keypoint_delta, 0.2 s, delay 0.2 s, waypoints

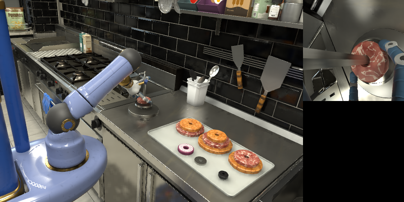R -19 573 1348, 53 66 53, -35 75 -57, 128, tips 0 -112 126, 57 29 149, -35 20 147. Base. Camera 673, 2 41 91, 100 -6 0

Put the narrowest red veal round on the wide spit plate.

R500505500497512491506490508t500500500i476494500m523499494 B500500500
